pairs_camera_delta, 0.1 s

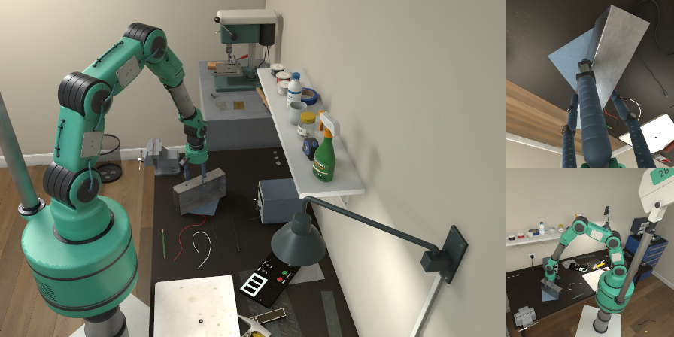R -251 61 2111, -3 79 62, 99 -4 10, 80. Camera 1473, 3 -79 -62

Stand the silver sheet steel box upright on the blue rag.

position x=+0 y=+0 z=+0 grip=+36
